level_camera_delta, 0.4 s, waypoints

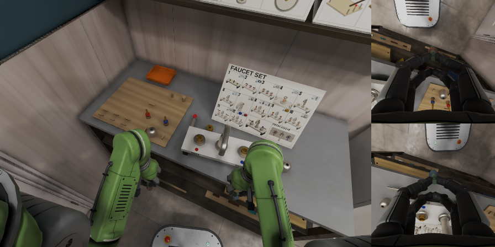R 184 649 175, 0 100 0, -99 0 11, 2, tips 18 -6 147, 18 12 147, -18 4 145, -18 -6 145. L -133 649 210, 0 100 0, -99 0 10, 2, tips 19 9 146, 18 -9 146, -18 -6 146, -18 4 146. Base. Head 6 55. Camera 1599, 0 82 57, 100 0 0

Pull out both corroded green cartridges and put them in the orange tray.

R500500500500502500498t500518490i500473486m500478487r500522488 L500500500500501500498t500484492i500524487m500521488r500478487 B489602554 E500500
